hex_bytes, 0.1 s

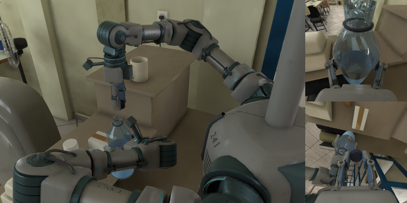R -113 412 684, 0 100 1, 24 -1 97, 32. L -128 549 645, -71 35 62, 66 0 75, 76. Base. Camera 901, -1 51 86, 100 1 0

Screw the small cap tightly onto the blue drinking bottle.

7FB805803800800800C468008008008008008004EB800800800
